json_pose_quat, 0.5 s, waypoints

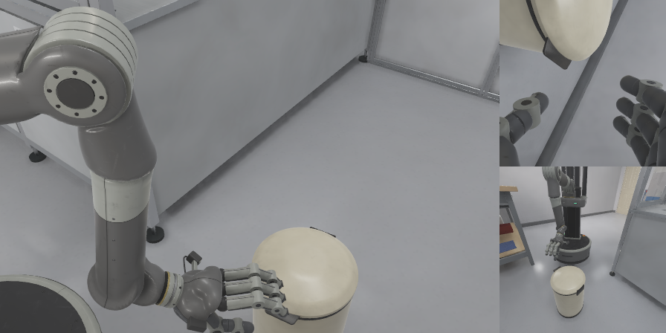R 637 -12 443, 85 -3 -53, 53 2 85, 88, tips 0 -57 176, 30 55 178, 0 55 178, -30 55 178. Camera 564 -454 1203, 10 75 -65, 99 -13 -1
{"arm": {"position": [0.637, -0.012, 0.443], "rotation": [0.356, 0.619, 0.617, 0.330], "gripper": 0.088, "thumb": [0.000, -0.057, 0.176], "index": [0.030, 0.055, 0.178], "middle": [0.000, 0.055, 0.178], "ring": [-0.030, 0.055, 0.178]}}

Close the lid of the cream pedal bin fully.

{"arm": {"position": [0.634, -0.012, 0.460], "rotation": [0.358, 0.622, 0.614, 0.329], "gripper": 0.090, "index": [0.030, 0.056, 0.178], "middle": [0.000, 0.056, 0.178], "ring": [-0.030, 0.056, 0.178]}}
